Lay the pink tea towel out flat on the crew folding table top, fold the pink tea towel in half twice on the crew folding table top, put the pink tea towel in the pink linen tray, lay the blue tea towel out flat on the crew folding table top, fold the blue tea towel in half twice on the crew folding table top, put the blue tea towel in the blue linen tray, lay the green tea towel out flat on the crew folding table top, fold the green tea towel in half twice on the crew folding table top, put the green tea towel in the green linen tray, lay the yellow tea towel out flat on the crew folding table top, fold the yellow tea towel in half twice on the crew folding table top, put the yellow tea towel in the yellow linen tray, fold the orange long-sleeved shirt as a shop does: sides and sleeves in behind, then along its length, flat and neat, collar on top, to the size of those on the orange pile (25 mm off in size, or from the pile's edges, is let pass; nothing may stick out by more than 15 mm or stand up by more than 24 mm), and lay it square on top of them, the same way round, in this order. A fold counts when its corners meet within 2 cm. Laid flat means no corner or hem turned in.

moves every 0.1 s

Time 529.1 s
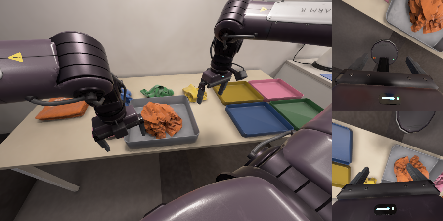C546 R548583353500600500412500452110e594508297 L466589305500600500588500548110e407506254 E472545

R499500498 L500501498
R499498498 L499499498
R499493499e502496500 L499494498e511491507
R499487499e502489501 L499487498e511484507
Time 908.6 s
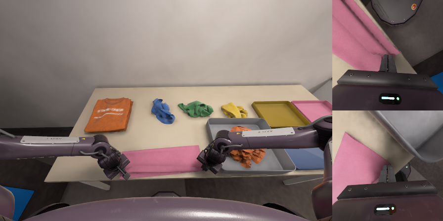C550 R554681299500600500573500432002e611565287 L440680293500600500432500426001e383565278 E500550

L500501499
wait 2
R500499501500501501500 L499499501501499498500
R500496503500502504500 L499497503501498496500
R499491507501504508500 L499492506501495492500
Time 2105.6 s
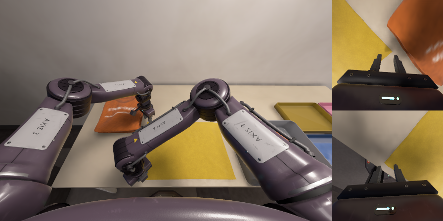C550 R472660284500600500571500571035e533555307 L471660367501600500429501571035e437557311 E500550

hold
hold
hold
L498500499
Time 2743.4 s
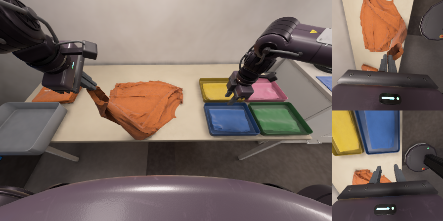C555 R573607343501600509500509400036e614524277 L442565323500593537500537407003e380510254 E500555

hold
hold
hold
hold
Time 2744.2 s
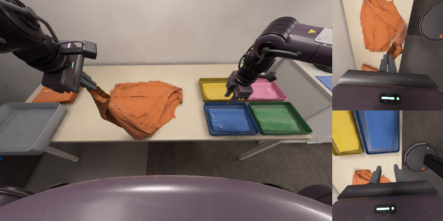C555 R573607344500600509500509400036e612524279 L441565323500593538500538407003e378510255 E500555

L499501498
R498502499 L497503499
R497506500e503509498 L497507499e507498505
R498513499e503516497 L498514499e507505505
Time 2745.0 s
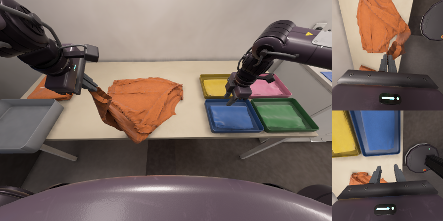C555 R573609344500600509500509400036e612523280 L441567323500593538500538407003e378510256 E500555

R498520499e503523497 L498520499e507512505
R498520499e503524497 L498521498e507513505
R499522499e503525497 L498523498e506514505
R499522499e503524497 L498523499e506513505
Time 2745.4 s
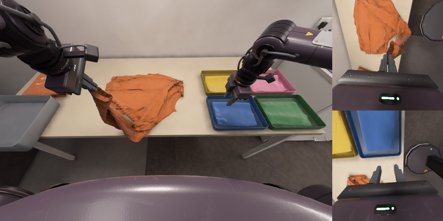C555 R573609344500600509500509400036e612523280 L441567323500593538500538407003e378510256 E500555

R499520499e503523497 L498521499e507512505
R499519499e503523497 L498519499e507512505
R499516499e503522497 L498516499e507511504
R498509499e503515497 L498510499e508505504
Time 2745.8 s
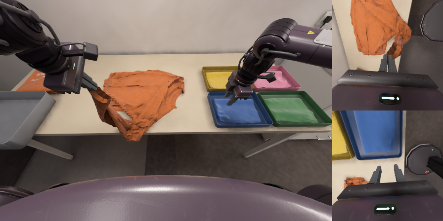C555 R573608344500600509500509400036e613523279 L441566323500593538500538407003e378510256 E500555

R498503499
hold
hold
hold
hold
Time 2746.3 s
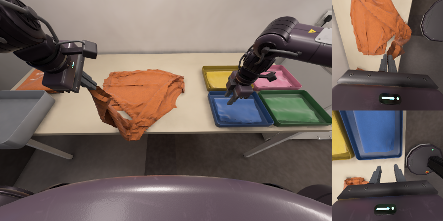C555 R573607344500600509500509400036e612524279 L441565323500593538500538407003e379510256 E500555

hold
B503503500
B512512500
B522522500
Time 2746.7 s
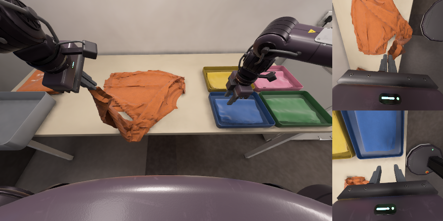C555 R573607345500600509500509400036e613524280 L441565324500592538500538408003e379510256 E500555

B531533499
B537541499
B541543499
B541540499
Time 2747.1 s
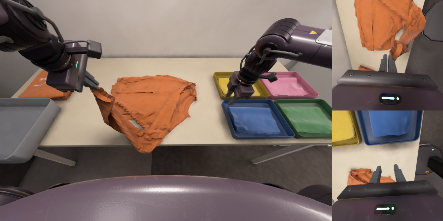C555 R575608344500600509500509400036e617525276 L443566324500593537500537407003e384509254 E500555

B539539499
B533534500
B525526501
B516516501
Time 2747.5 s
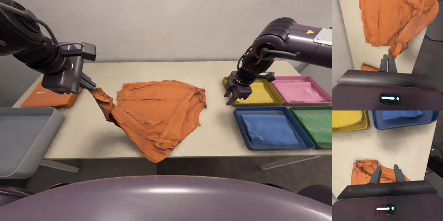C555 R572608344501600509500509400036e613524279 L441566323500593537500537407003e379512254 E500555

hold
hold
hold
hold
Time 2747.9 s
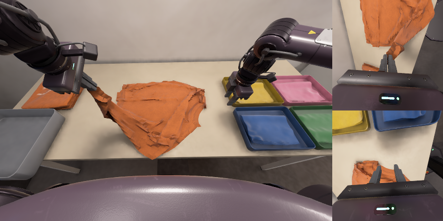C555 R572608344500600509500509400036e610525280 L441565323499593538500538407003e376511256 E500555

hold
hold
hold
hold
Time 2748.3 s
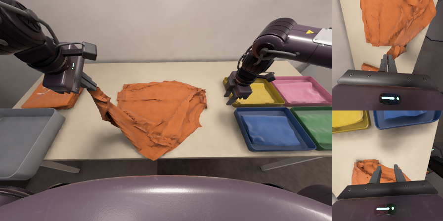C555 R572608344501600509500509400036e612525279 L441566323500593537500537407003e378511255 E500555

hold
hold
L497502499
hold
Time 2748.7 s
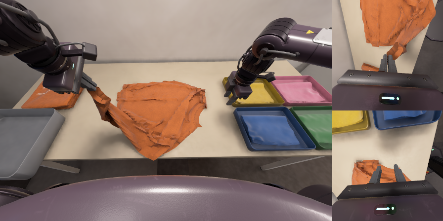C555 R572608344500600509500509400036e611525280 L441566323500593538500538407003e377511256 E500555

hold
R498501497500501500500 L497503500
R495503495500502500500 L495507501499500500500
R490506492499504500500 L491513503497500500500
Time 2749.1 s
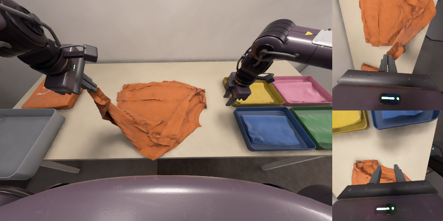C555 R571609343500600509498509400036e611525280 L440568324500593536500536407003e377512256 E500555

R485508489498505500500 L486520505496500500500
R483509488498506500500 L483525507496500500500
R482509487499507500500 L483527507496500500500
R483509487499507500500 L483526507497500500500
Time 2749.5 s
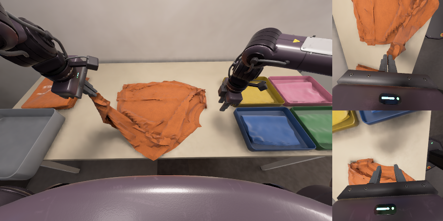C555 R564613338501600506488506401036e610526282 L433579327500595530500530405003e375517258 E500555

R483510487498507501500 L483525507497500500500e503499509
R482510487498507501500 L483525506496500500500e504498509
R481510487498507500500 L483525506496500500500e504498510
R482510486498507500500 L483526506496500500500
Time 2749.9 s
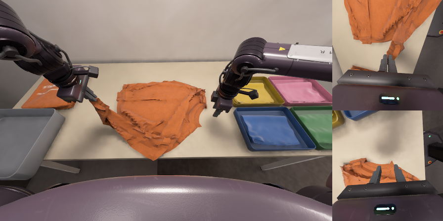C555 R557617332501600503477503403036e608527285 L427590331500597524500524403003e374521260 E500555

R483510486498507501500 L484526507496500500500
R484509488498507501500 L485525507496500500500
R485508490499506500500 L487522506496500500500
R488506492499504500500 L491516504
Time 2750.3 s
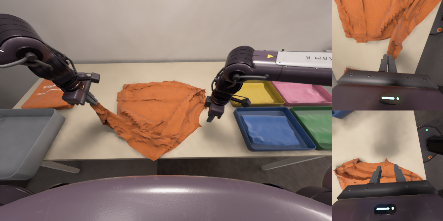C555 R550621328501600501468501405036e606528289 L421600334500598518500518402003e374523263 E500555

R492503494499503500500 L494509502499500500500
L496504500
hold
hold
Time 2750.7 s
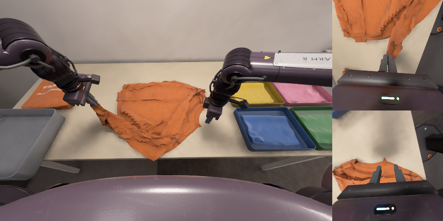C555 R549621327500600500466500406036e605529290 L420601334500598517500517402003e374524264 E500555

hold
hold
hold
L499501499
L499501500
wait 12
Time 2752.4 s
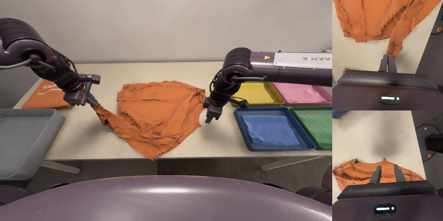C555 R549621327500600500466500406036e605528290 L421601335500598517500517402003e374524264 E500555

R497501498500498500500
R495502497500495500500
R491504496501491500500
R488506495501487500500e499498500
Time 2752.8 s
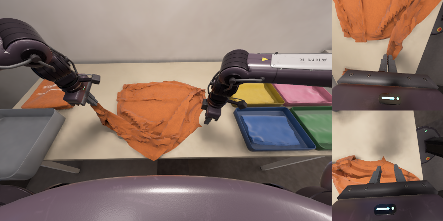C555 R547622326500600501476501403036e604529290 L420601335500598517500517402003e374524264 E500555

R486507494500485500500
R485507493500484500500
R485507493501483500500
R486507493501483500503
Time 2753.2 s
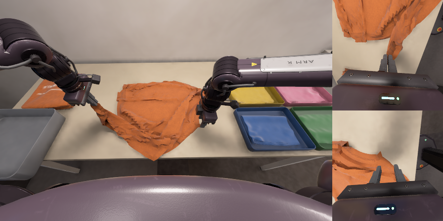C555 R541625323500600501501501400036e601528294 L421601335500598517500517402003e374524264 E500555

R486508493501483500500
R485508493501484500500
R485507492500484500500
R485507491500483500503
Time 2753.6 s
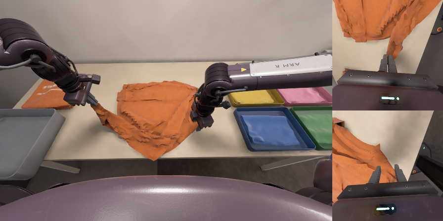C555 R535628320500600502526502403039e597529297 L421601335500598517500517402003e374524264 E500555

R485508492501483500496e497499501
R485508493501483500495e496498502 Le506491506
R485507494501483500500
R486506494501484500500 L499500499
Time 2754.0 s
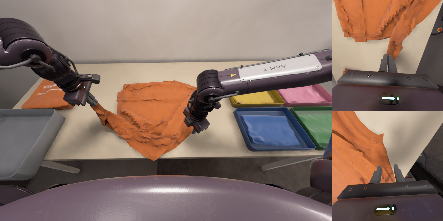C555 R529632317499600503550503413034e592528301 L421601335500598517500517402003e375523264 E500555

R487506493500485500500
R487505494500486500500
R490505496500490500500
R494503498501494500500
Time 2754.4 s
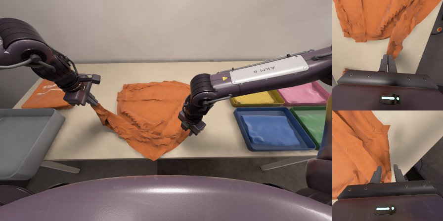C555 R525633315498600503565503424034e587529303 L421601334500598517500517402003e375523264 E500555

R497502498
hold
hold
hold
R498503500
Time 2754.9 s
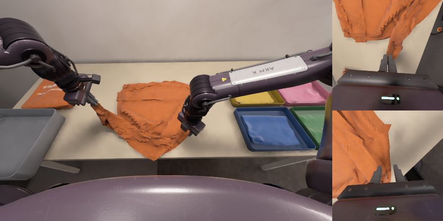C555 R524634315498600503566504425034e587529303 L421601335500598517500517402003e375523264 E500555

R498506500500500500503
R499511499
R499516499
R498520499500500500495
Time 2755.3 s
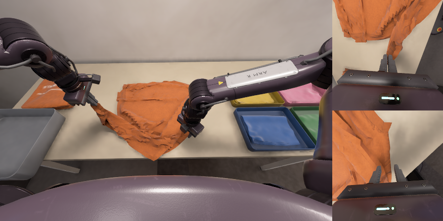C555 R524638315498600503566504425037e586532305 L421601335500598517500517402003e375523264 E500555

R497522499500500500494e501509501
R497521500
R498519500500500500504
R498515499
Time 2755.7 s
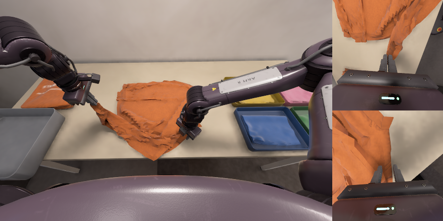C555 R524646316498600503566503425031e584536307 L421601334500598517500517402003e375523264 E500555

R498512498
R498509499
R498507499
R499505499
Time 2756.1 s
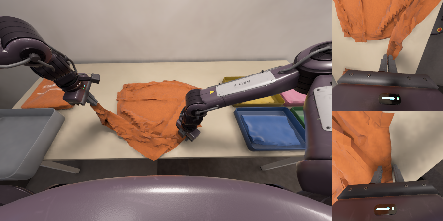C555 R523650315498600503566504425031e583539308 L421601335500598517500517402003e375523264 E500555

R499504498
hold
R499504499
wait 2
R499504498499500499496
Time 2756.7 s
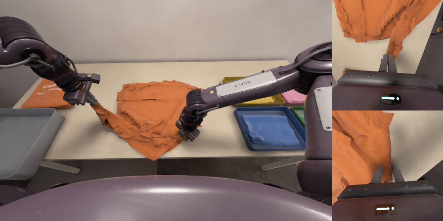C555 R523650316497600503566504425031e583539308 L421601335500598517500517402003e375523264 E500555

hold
hold
hold
R500504498500500499495
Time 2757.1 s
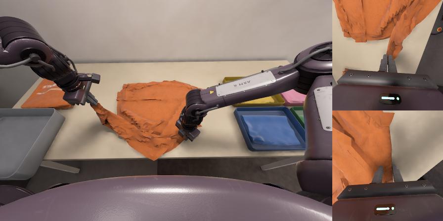C555 R523650316497600504566504425022e583539308 L421601335500598517500517402003e375523264 E500555

hold
R500505498499500499496
hold
R499505499499500499494
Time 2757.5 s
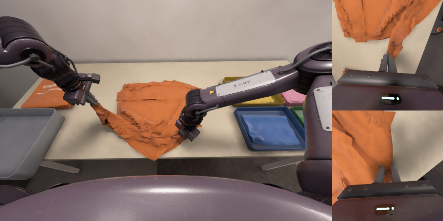C555 R523650316497600504566505425013e583539308 L421601335500598517500517402003e375523264 E500555

hold
R500505499499500499497
R499505499
R500505499499500499497
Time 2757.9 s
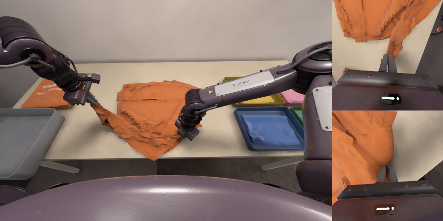C555 R522650316498600503566504425005e582539308 L421601335500598517500517402003e375523264 E500555

R499505500
R499505500
R499505500500500500500
R498504501
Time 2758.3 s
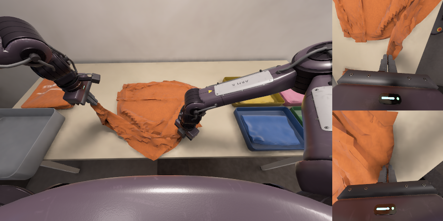C555 R522650317498600503566504425005e582539308 L421601335500598517500517402003e375523264 E500555

hold
R498505502
hold
hold
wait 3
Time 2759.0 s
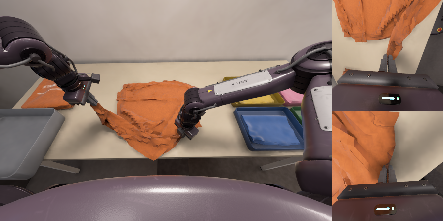C555 R522650317498600503566504425004e581539309 L421601335500598517500517402003e375523264 E500555

R500502500500499500500 L499502500
R501497500 L499503500
R502488498499498502495 L499505501499500500500
R503480497499496503500 L499507501498500500500
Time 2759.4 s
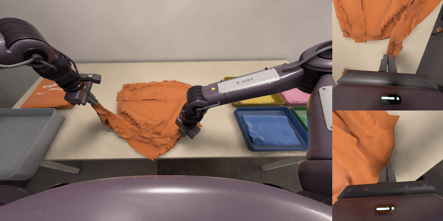C555 R523646317496600502568504426003e584538307 L421602335500599516500516401003e375523264 E500555

R505477496499496504500e526483484 L500509500498500500500
R507477496499495504500 L500510501498500500500
R513482497500494505500 L501512502
R518488498501493506500 L502514502498500500500
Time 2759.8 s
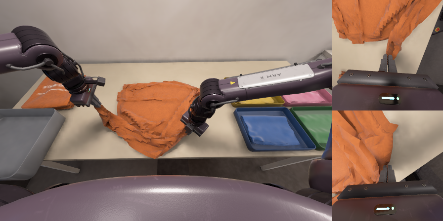C555 R528638316488599501573509432002e594532300 L422607336500599513500513401003e377522268 E500555

R521491497501493506500 L502515502e507503516
R522492497501492507500e543506462 L502515503499500500500e506505515
R522492497501492507500e543514458 L501516502499500499500e508501515
R523493497501492507500e540518456 L502515502499500499500e509498515
